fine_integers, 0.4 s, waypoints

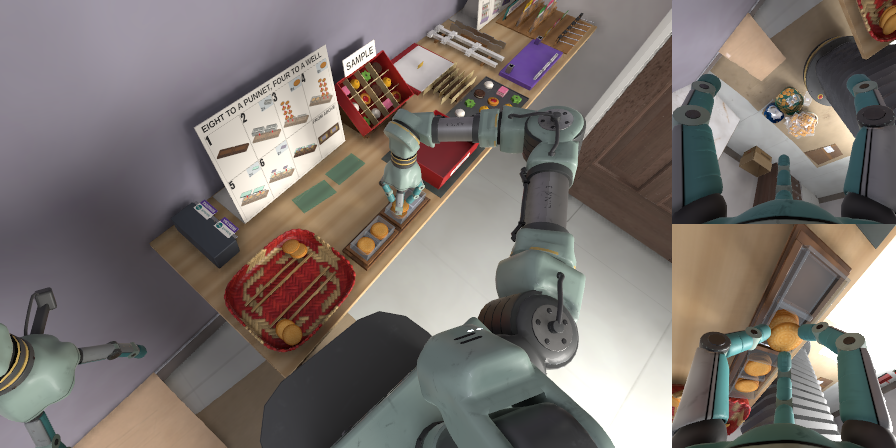R 426 -427 63, -16 -3 -99, -97 -17 16, 35, tips 0 -26 146, 23 14 145, -21 13 146. L 378 303 294, 0 0 -100, 0 -100 0, 142, tips 0 82 147, 71 -41 147, -71 -41 147. Base. Camera 109 100 873, 38 -37 -85, -63 -77 5
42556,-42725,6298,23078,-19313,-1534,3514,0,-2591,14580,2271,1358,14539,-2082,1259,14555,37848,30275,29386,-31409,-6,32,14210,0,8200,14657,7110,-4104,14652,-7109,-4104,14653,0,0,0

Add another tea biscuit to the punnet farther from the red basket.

42595,-42714,6330,23081,-19316,-1530,4922,0,-3393,14680,2975,1720,14643,-2891,1726,14661,37843,30273,29387,-31407,2,10,14210,0,8202,14656,7110,-4104,14652,-7109,-4104,14653,2,-9,2
